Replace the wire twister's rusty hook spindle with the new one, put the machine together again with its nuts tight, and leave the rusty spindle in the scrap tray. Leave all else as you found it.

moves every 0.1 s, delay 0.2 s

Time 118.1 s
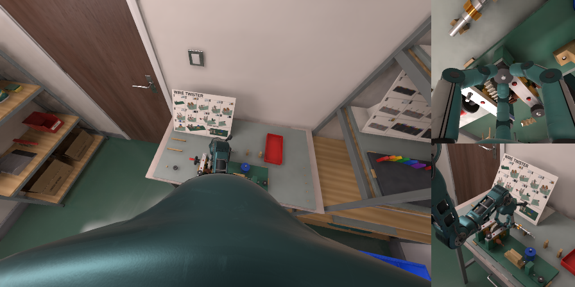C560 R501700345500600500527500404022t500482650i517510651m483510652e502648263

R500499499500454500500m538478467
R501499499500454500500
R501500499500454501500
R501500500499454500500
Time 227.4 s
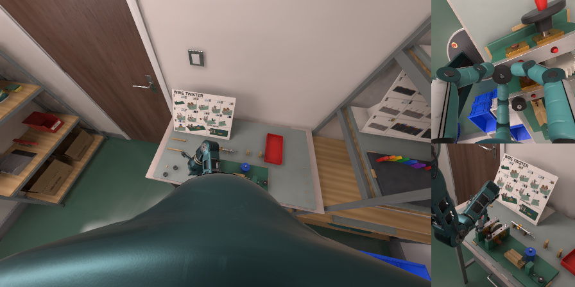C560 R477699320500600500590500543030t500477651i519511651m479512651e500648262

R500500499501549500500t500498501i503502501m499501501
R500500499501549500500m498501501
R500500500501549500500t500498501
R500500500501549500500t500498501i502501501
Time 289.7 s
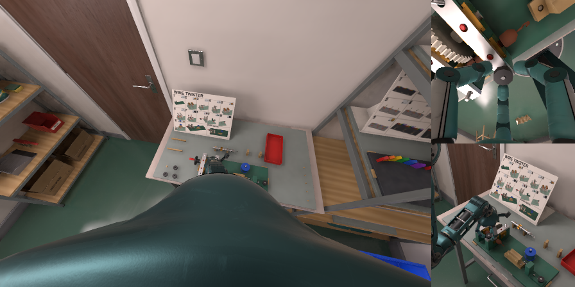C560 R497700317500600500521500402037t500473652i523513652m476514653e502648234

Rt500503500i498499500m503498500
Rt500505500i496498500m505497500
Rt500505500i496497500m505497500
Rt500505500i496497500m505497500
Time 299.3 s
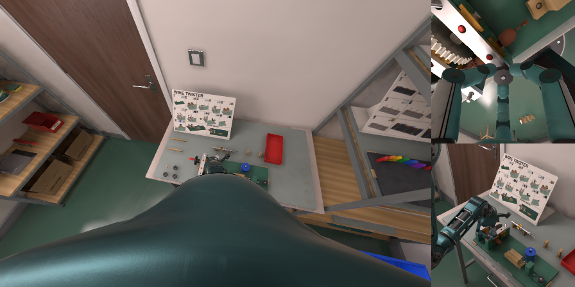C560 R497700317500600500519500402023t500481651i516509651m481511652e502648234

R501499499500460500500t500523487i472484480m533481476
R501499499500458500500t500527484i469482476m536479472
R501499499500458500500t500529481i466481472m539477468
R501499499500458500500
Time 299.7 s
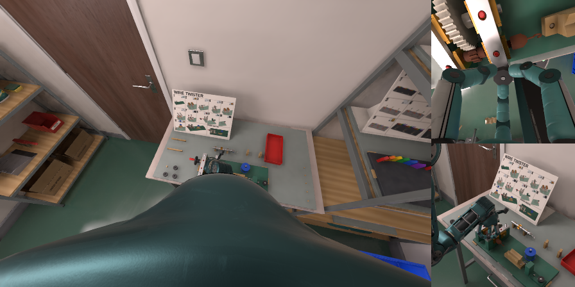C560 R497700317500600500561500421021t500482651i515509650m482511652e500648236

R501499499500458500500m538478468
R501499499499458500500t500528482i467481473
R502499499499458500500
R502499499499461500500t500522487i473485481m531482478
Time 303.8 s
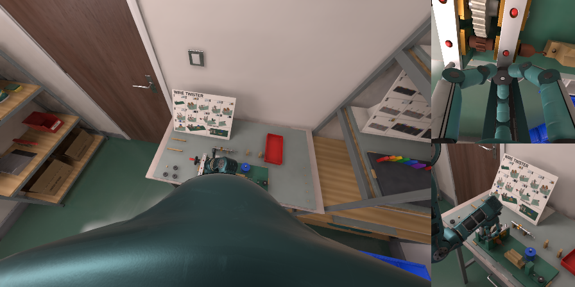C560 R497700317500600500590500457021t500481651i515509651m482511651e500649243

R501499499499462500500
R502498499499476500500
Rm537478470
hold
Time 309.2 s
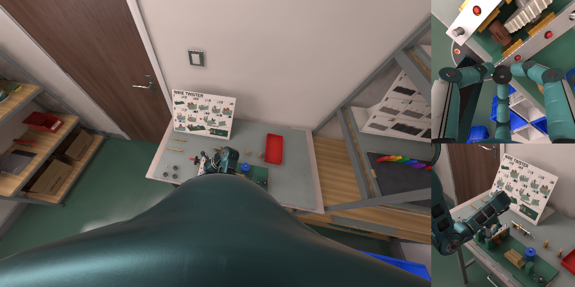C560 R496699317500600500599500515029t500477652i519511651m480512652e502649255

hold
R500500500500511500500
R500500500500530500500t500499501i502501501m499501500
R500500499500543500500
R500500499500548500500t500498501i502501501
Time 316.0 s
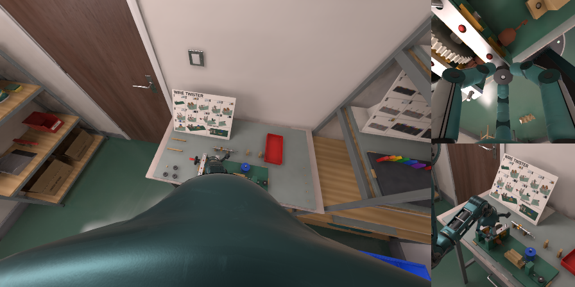C560 R497699317500600500519500402025t500479652i517510653m481511653e502648234

R500499500500491500500t500517491i479488486m522487486
R500499499500475500500t500518491i477487485m524486485
R500499499500463500500
R500499499500459500500t500520489i475486483m526485483
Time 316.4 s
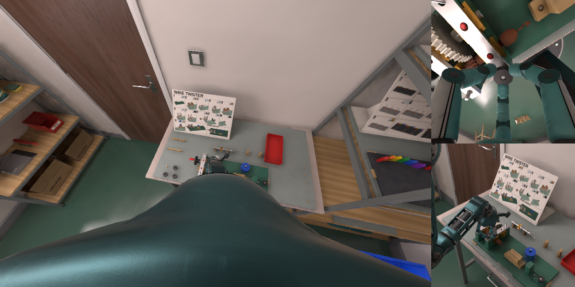C560 R497699317500600500529500404022t500481651i516509651m482510652e502648234

R501499499500458500500t500523487i472484480m529483480
R501499499500458500500t500525485i469482476m532481476
R501499499499459500500t500527484i468482475m534480474
R501499499499459500500
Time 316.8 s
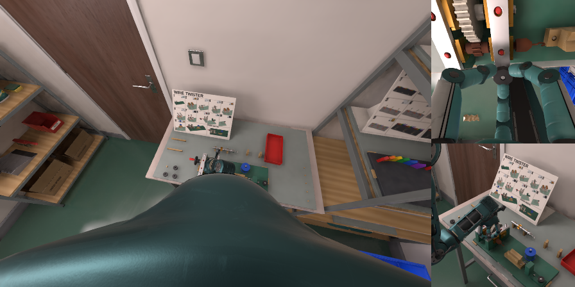C560 R497699317501600500578500437022t500481651i515509651m482510652e500649239

R501499499499459501500
R502499498499458501500
R502499498499468500500t500514494i483490490m519489490
R502499499499484500500t500501500i499500500m501500500
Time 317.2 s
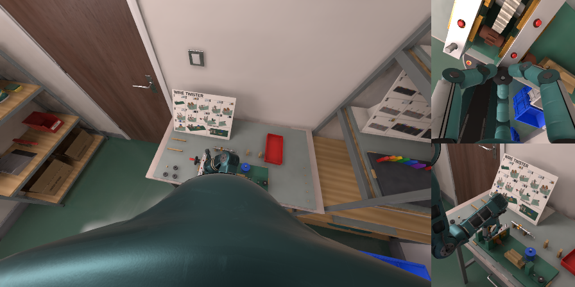C560 R496699317500600500600500493021t500481651i515509651m482510651e502649250

Rt500499500i501500500m499500500
Rt500499500i501501500m499501500
Rt500499499i501501499m499501499
R501500499t500499499i501501499m498501500
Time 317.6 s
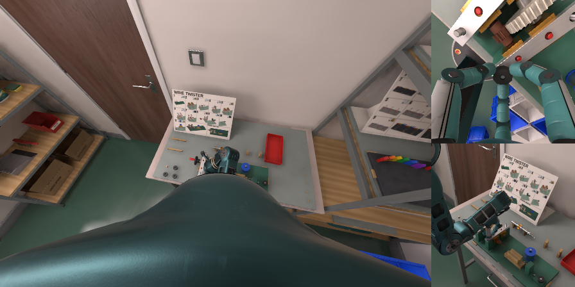C560 R496699317500600500599500516026t500478652i517510652m480511652e503649255

Rt500498499i502501500m497501500
Rt500499499i502501500m499501500
Rt500499499
hold
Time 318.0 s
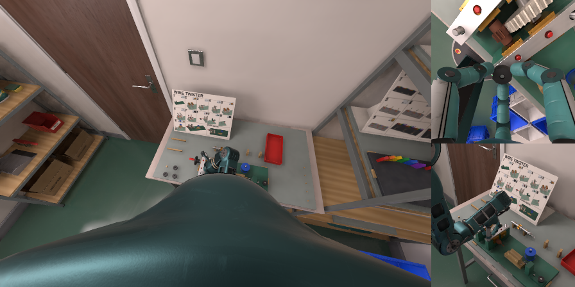C560 R497699316500600500599500515030t500476651i519511651m478513652e502649255

R500500500500511499500t500501500
R500500501500530499500t500500501i503502500m499501500
R500500500500543500500t500498502i503502501
R500500499501548500500m499501501
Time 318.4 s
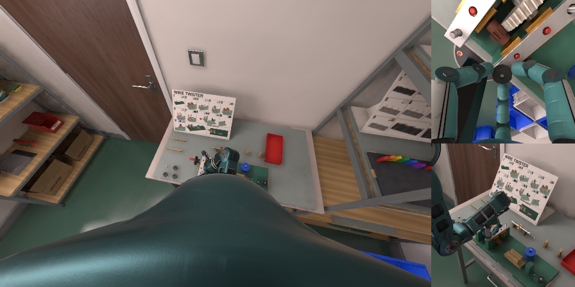C560 R497699317501600499600499503031t500476651i520511651m478513652e502649254

R500500499501549500500
R500499499501548500500t500499500
R500500500501548499500
R500501501501548499500
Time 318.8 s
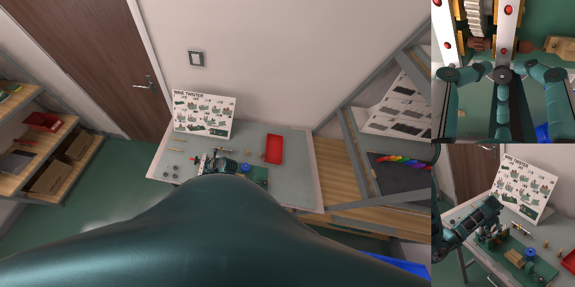C560 R497699317500600499577499437036t500474652i523513652m477513653e500649243

R499500501501540500500
R499499501501525500500
R500499500500513500500i501500500
hold
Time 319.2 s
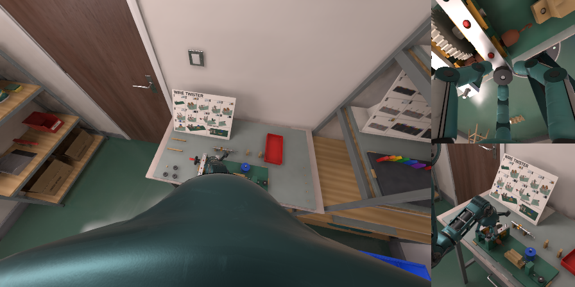C560 R497699317500600500526500403036t500473652i523513652m477513653e501648235

hold
hold
Rt500505500i496498500m505497500
hold
Rt500505500i496498500m505497500
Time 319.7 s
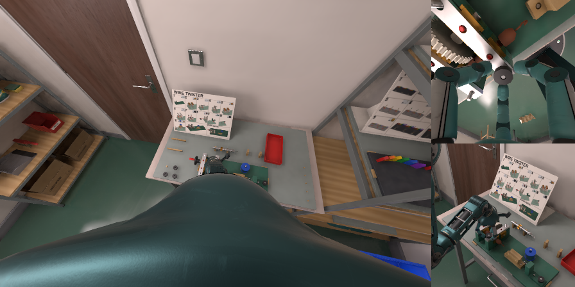C560 R497699317500600500519500402037t500473652i523513652m477513653e502648234

Rt500504500i496498500m501500499
Rt500505498i493496497m509495496
Rt500514493i482490490m520488489
Rt500516492i481489488m523487487
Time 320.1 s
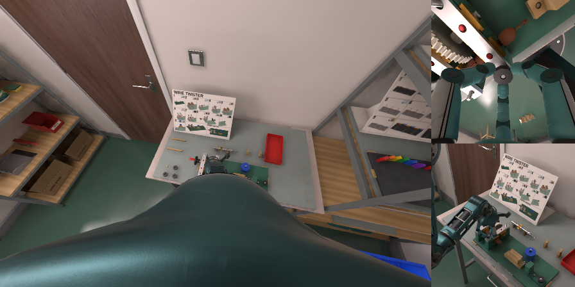C560 R497699317500600500519500402027t500479653i518511652m480511653e502648234

Rt500517491i479488487m525486485
R500499500500491500500t500519490i476486484m527484482
R501500499500475500500
R501500499500463500500t500520489i475486483m529483481
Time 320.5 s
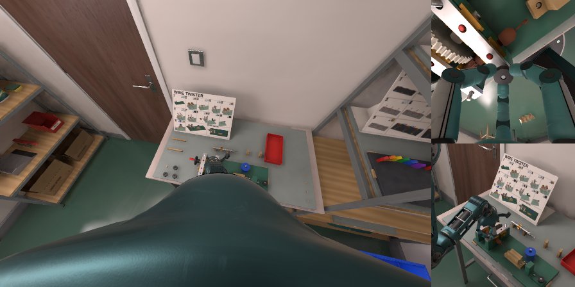C560 R497699317500600499520499402023t500481651i516509651m482510652e502648234

R501499499500459500500
R501499500500458500500t500523487i472484480m532482477
R501500499500458500500t500526484i469482476m534480473
R501500499500459500500t500527483i468481474m536479471
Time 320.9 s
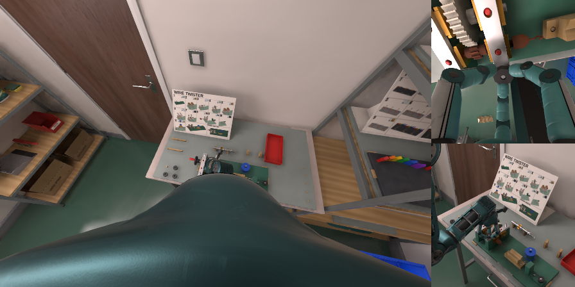C560 R497699317500600500567499426022t500481651i516509651m482510652e500649237

R502500499500459500500
R502499500499459500500t500528483i466481473m536479471
R502499500499459500500t500529482i466480472m537478469
R502499500499467500500
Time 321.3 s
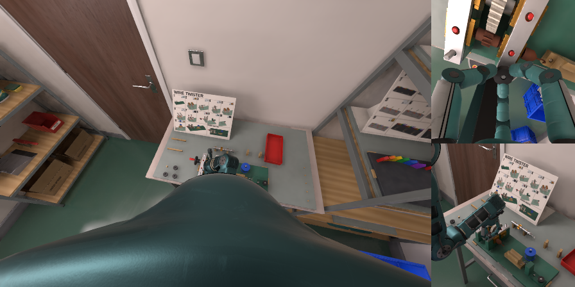C560 R496699317501600501598500478021t500481651i516509651m483510652e501649247

R502499500499484501500
hold
R502499500500499500500
hold
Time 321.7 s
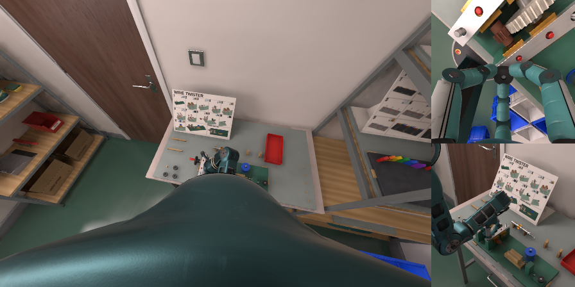C560 R496699316500600500599500515021t500481651i516509651m483510652e503649255

hold
Rt500515493i481489489m521488488
Rt500499500i499500500m501500500
Ri501500500m499500500
Rt500499500i501501500m499501500
Rt500499499i501501499m499501499
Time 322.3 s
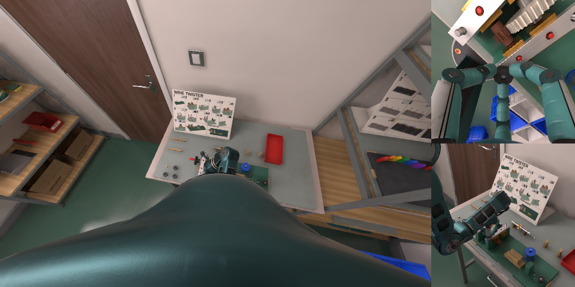C560 R496699317500600500599500516023t500480651i517510651m482510652e503649255

Rt500499499i502501499m498501499
Rt500499499i502501500
Rt500499499
R500500500500511500500
R500500500500531499500
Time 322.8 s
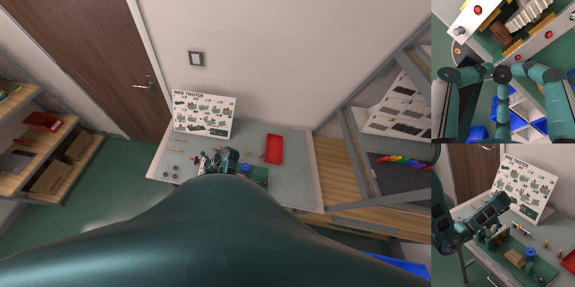C560 R496699317500600500599500516030t500477651i519511651m479512651e502649255

R500500500500544499500
R500500500500548500500t500499502i502501501m498501501
R500500500501548500500t500498502i503501501
R500500500501548500500
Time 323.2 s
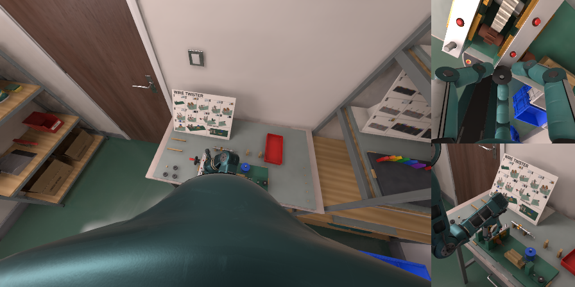C560 R497699317501600499597499477031t500476650i520512651m479512651e501649249

R500500500501548500500t500498501
R500500500501548499500i501501500
R500500500501540499500t500499500
R499499500501525500500
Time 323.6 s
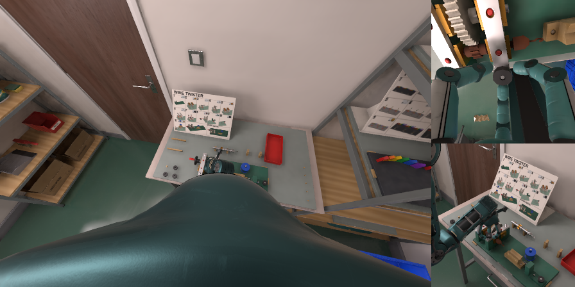C560 R497699317500600499558499418035t500474652i522513652m477513652e500649238

R499500500500512500500
R500500499500505500500
hold
hold
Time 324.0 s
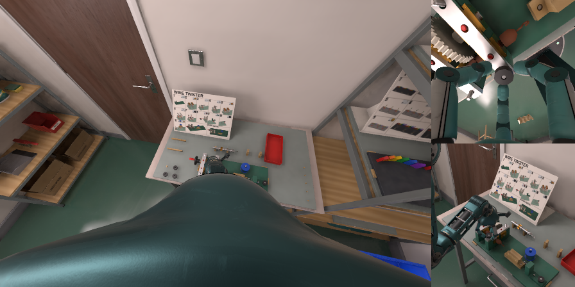C560 R497699317500600500520500402036t500473652i523513652m477513652e502648234

Rt500505500i497498500m504498500
hold
Rt500505500m504498500
Rt500505500i497498500m500500501
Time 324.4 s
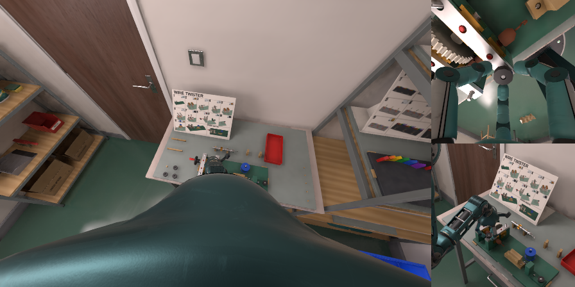C560 R497699317500600500518500402035t500474652i523513652m478513652e502648234

Rt500503500i497498500m499500500
Rt500499500i497498501
R500501500500491500500t500507497i493496497m510494496
R500501499500474500500t500520490i478487486m526485485
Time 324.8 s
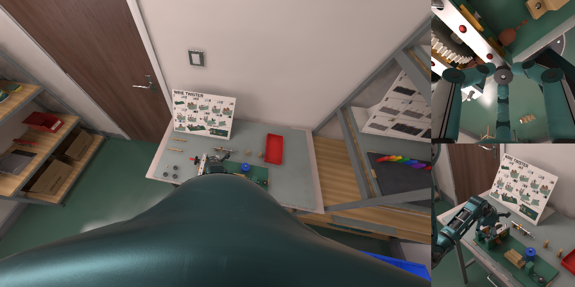C560 R497699317500600500518500402027t500479653i519511652m479512653e502648234

R500500499500463500500t500527485i471483478m533481477
R501500500500459500500t500522488i476486484m527484483
R501500500500458500500t500522488i475485483m527484482
R501499499500458500500t500523487i473484481m529483480
